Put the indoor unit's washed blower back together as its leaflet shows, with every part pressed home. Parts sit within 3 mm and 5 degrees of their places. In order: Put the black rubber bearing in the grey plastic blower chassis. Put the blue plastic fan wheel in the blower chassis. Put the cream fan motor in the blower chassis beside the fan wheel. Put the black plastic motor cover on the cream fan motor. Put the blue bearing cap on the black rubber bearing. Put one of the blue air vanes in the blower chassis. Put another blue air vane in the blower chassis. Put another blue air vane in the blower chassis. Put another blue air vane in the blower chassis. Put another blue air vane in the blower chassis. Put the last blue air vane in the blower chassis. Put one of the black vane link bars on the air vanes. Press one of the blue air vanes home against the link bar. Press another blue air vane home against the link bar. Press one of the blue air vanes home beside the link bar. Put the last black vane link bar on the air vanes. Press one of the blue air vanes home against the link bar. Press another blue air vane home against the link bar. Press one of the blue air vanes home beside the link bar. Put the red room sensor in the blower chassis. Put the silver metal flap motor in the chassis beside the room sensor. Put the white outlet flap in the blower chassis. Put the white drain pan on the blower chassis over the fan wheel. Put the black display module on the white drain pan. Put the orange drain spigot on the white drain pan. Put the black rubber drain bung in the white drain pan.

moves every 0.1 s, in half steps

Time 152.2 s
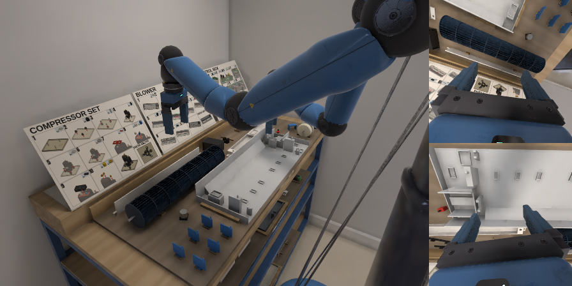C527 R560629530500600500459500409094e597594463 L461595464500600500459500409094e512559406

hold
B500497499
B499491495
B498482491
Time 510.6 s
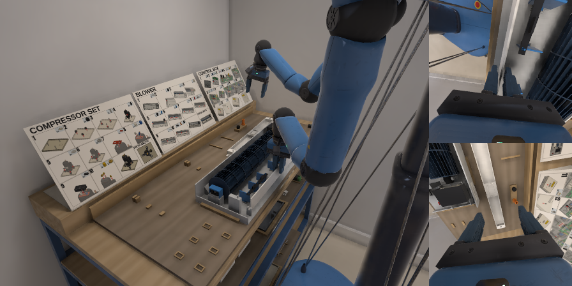C527 R548605584491599514419485556075e595581517 L558651476500600501419500558016e562597397

R502522499497520500500 L500458500
R502526499497524500500 L502450496
R500530497498526501500 L496448491500498500500
R500532497498528501500 L485454486500494500500
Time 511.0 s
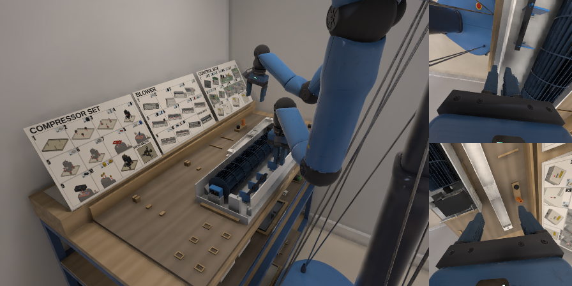C527 R548610583493599513430486570075e596582516 L557640476500600501418500558016e562597397

R502532499496526501500 L475468476500482500500
R502530499496526501500 L467484467500472500500
R502530499498526501500 L460492462500468500500
R502528499498526501504 L458496459497468500500
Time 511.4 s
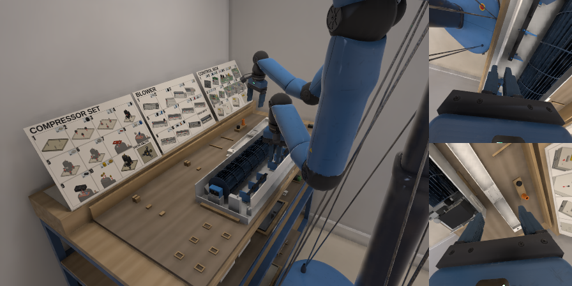C527 R549617583495599512446487583075e597583515 L550636469501600501409500541016e562597392

R502528499497526500500 L458498459498468501500
R502526499497526500500 L458500459500468500500
R500526497497526502497 L458502459500468500500
R500526500497528502500 L459502460498468501500
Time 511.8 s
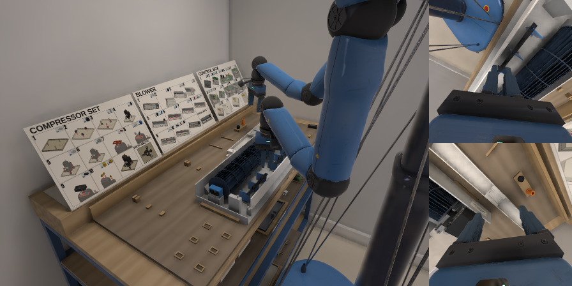C527 R549624583497599510464489593079e597583514 L541636460501600501402501518016e563597385

R500528500497528500500 L458500459498468501500
R498526501497526500500 L456496460500468500500
R499528498498526501500 L458498459500468500500
R502528499498526501500 L461500459498468501500
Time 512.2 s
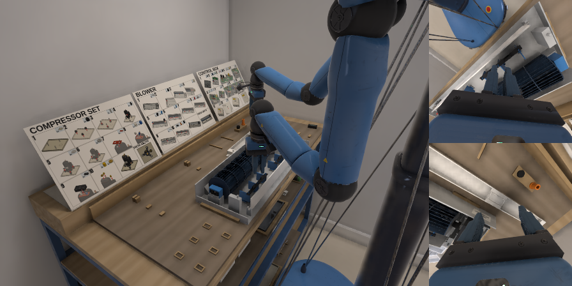C527 R549630583499600509484491598076e596583514 L532635451501600501400501493016e566597381

R502530499496526501500 L461500459498470501500
R502528499496526501500 L458500459498470501500
R503530498498526501500 L458500459500468503500
R503530498498526501504 L461498459501468502500
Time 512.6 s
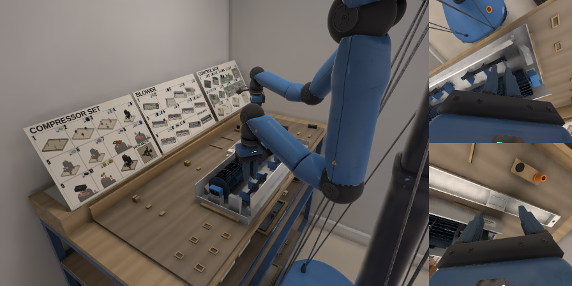C527 R549636583500600506502494600076e596583515 L523635443500600501404501472016e569597379

R503528498498526501500 L460498458500468500500
R502528499497526500500 L458500456498468501500
R500528500496526501500 L456502460498468501500
R498526501497526502504 L453504462498468501500
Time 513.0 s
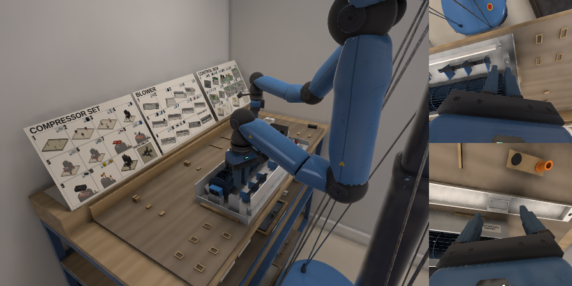C527 R549643583501600504525496597080e596582516 L513635432500600501416501446016e571597380

R498528501498526501500 L447508467498468501500
R498530501497526500497 L440510472500468500500
R499530498497528500500 L435508475500468500500
R499530498498526501500 L436504477498470501500
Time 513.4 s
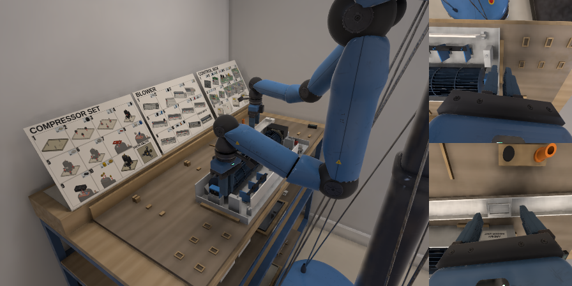C527 R549650583501600501545499590081e595581518 L500637426500600501431501427016e566597385

R499524496498520501500 L447504481498474501500
R500516497498516501500 L462504485498480501500
R502508499 L480502492
R502502499500502500500
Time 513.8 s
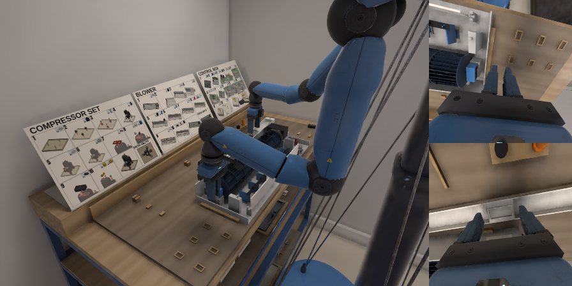C527 R549654582500600500555500584078e595581518 L491638422500600500443500418016e561597388

hold
hold
hold
hold
R500502500
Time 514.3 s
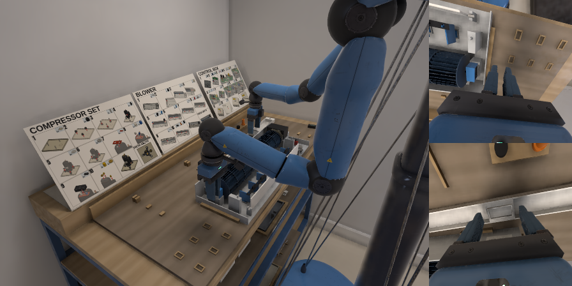C527 R549654582500600500555500584078e595581518 L491638423500600500443500418016e561597388

R501506502
R501510502
R503510500
R502510499
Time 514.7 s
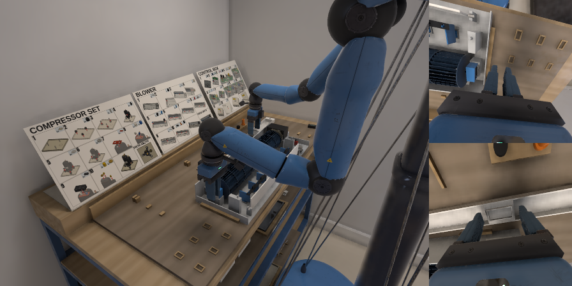C527 R549656582500600500555500584078e594580519 L491638423500600500443500418016e561597388

R500510497
R499510498
R500510500
R500510500
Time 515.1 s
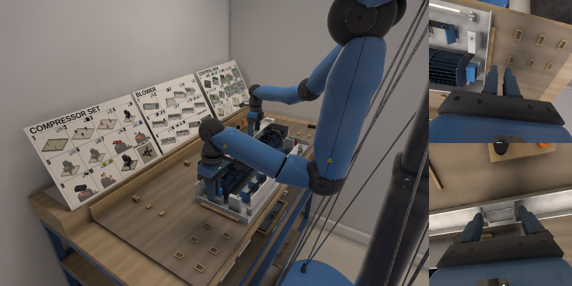C527 R549659582500600500555500584078e594580519 L491638423500600500443500418016e561597388

R500512500
R500512500
R500510500
R500508500
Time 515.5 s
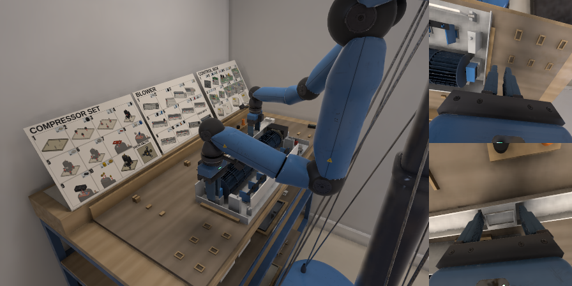C527 R549661582500600500555500584078e593579520 L491638423500600500443500418016e561597388

hold
hold
R500500500500500500460
R500500500500500500460
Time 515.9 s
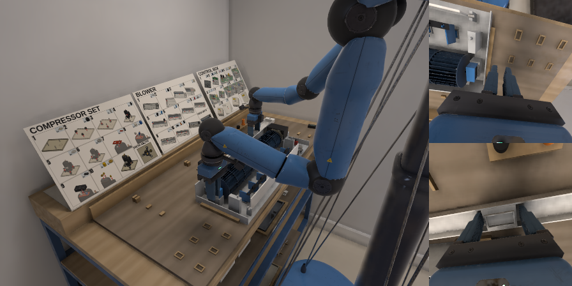C527 R549662582500600500555500584078e593579520 L491638423500600500443500418016e561597388

R500498500500500500460
R500498500500500500460
R502500499500500500490
R500500500500500500490
R500500500500500500490
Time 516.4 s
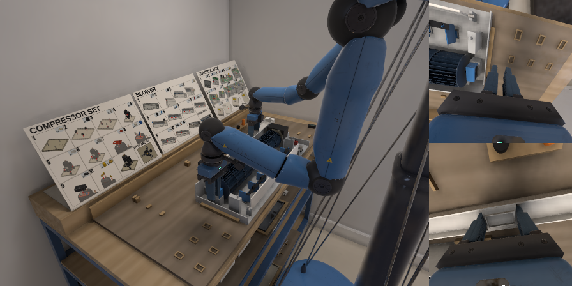C527 R549662582500600500555500584063e593579520 L491638423500600500443500418016e561597388

hold
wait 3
R500484500
R498466501
R500450500
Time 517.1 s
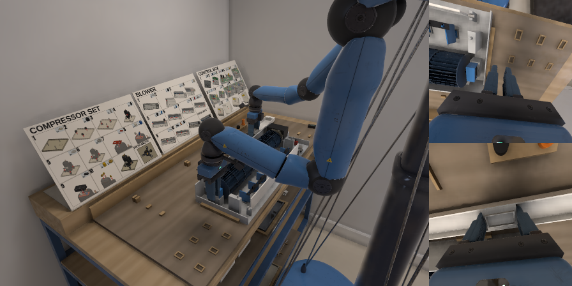C527 R549658582500600500555500584063e594580519 L491638423500600500443500418016e561597388

R503438498
R504430499
R502428503
R500430503
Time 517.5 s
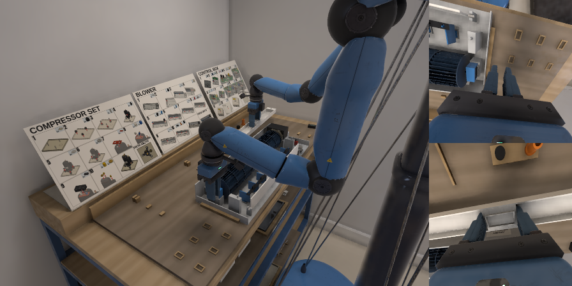C527 R549644582500600500555500584063e596582517 L491638423500600500443500418016e561597388

R497434500499498498500
R497448492499490498500
R497464485500482500500
R496480478500472500500
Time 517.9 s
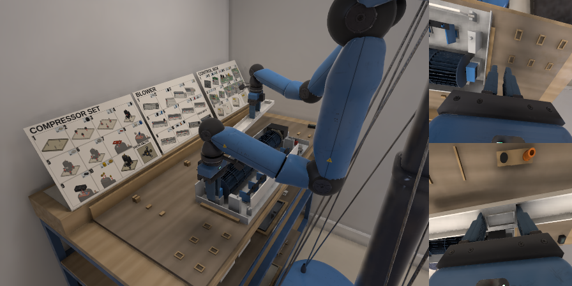C527 R549632581500600500548500588063e595582516 L491638423500600500443500418016e561597388

R495490472500466500500
R493496470500466500500
R494498467500466500500
R495498469500466500500
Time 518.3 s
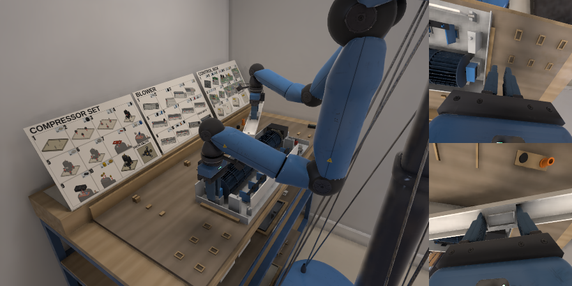C527 R547631574500600500523499597063e596584512 L491638423500600500443500418016e561597388

R496498471500466500500
R496498471498466501500
R497498468498466501500
R497496468500464500500
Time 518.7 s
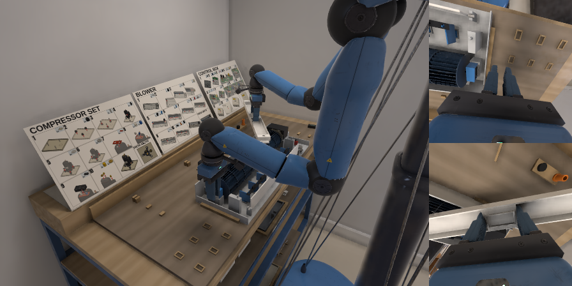C527 R547631568500600500496500600063e598587508 L491638423500600500443500418016e561597388

R497496468500464500500
R497498465499466498500
R498500462499466498500
R498500462500466500500
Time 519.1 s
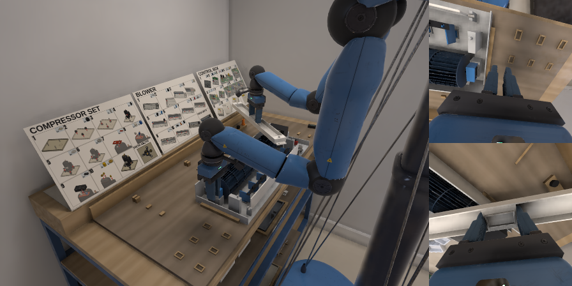C527 R546631560501600500468500595063e599589503 L491638423500600500443500418016e561597388

R499502464500466500500
R500500463500466500500
R500498463500466500500
R499500464500466500500
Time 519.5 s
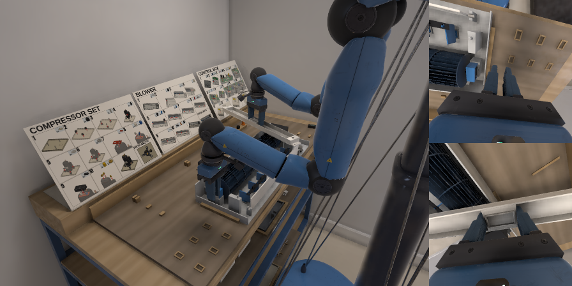C527 R546631552500600501444500583063e602591498 L491638423500600500443500418016e561597388

R499500464500466500500
R500498463500466500500
R502498462500466500500
R501498460497466500500
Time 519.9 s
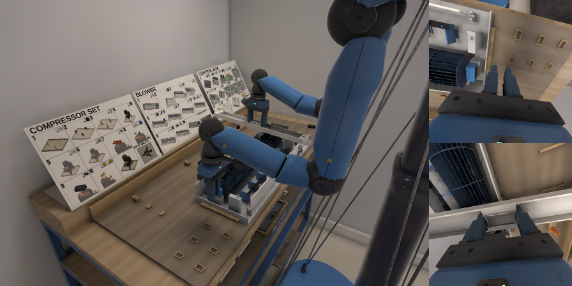C527 R546631544500600501424499565063e605593493 L491638423500600500443500418016e561597388

R498498460497464500500
R498498460500464500500
R500500458500466500500
R500500458500466500500
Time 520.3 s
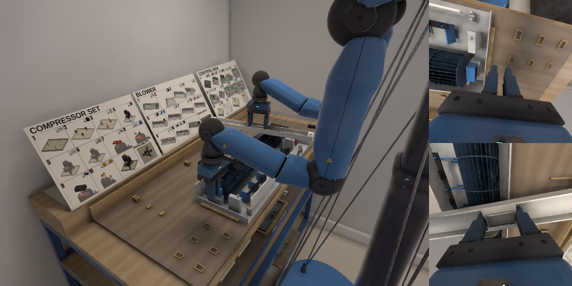C527 R545631535500600500409500541063e607594489 L491638423500600500443500418016e561597388

R500500458500466500500
R498500457500466500500
R500502456500466500500
R500502456500466500500
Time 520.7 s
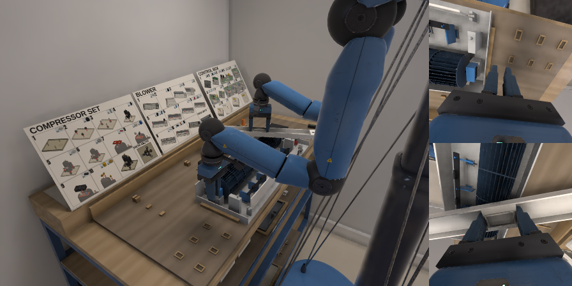C527 R545632526500600501402500518063e610596484 L491638423500600500443500418016e561597388

R498502457500466500500
R497500458500464500500
R497500458498464501500
R500498456498466501500
